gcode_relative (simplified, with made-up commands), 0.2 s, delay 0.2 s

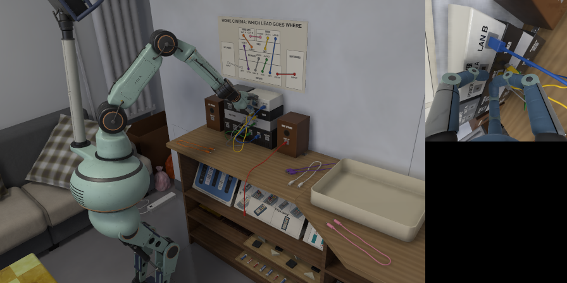R 633 -217 229, 77 2 -64, -63 19 -75, 7, tips 0 -23 140, 5 -1 132, -6 -1 133. Base. Camera -704 -1300 923, 62 64 -45, 69 -72 -7

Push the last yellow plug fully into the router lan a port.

G91 G1 X0.5 Y0.5 Z0.0 A0.0 B0.0 C0.0 S0.0
M100 (thumb) 0.0 2.0 -0.3
